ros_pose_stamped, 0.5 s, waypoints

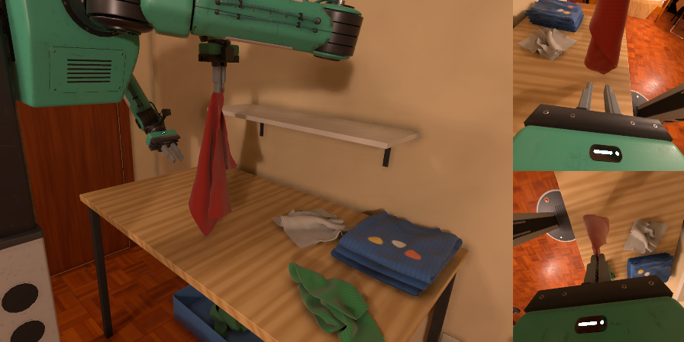R 433 -71 493, 0 0 -100, 100 0 0, 3. L 432 159 232, 2 -84 -54, -100 -2 -1, 22. Base. Camera -223 -848 584, 69 65 -32, 69 -72 4
right_pose: {position: {x: 0.4326, y: -0.0714, z: 0.4933}, orientation: {x: 0.707, y: 0.707, z: 0.000, w: 0.001}}
right_gripper: {position: 0.0026}
left_pose: {position: {x: 0.4318, y: 0.1591, z: 0.2320}, orientation: {x: 0.623, y: -0.616, z: 0.349, w: 0.333}}
left_gripper: {position: 0.0217}
base: {forward: 0.0000, left: 0.0000, turn_left: 0.000}

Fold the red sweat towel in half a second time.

right_pose: {position: {x: 0.4324, y: -0.0712, z: 0.4935}, orientation: {x: 0.706, y: 0.708, z: 0.001, w: 0.001}}
right_gripper: {position: 0.0000}
left_pose: {position: {x: 0.4833, y: 0.1263, z: 0.2285}, orientation: {x: 0.650, y: -0.599, z: 0.396, w: 0.249}}
base: {forward: 0.0000, left: -0.0001, turn_left: 0.000}
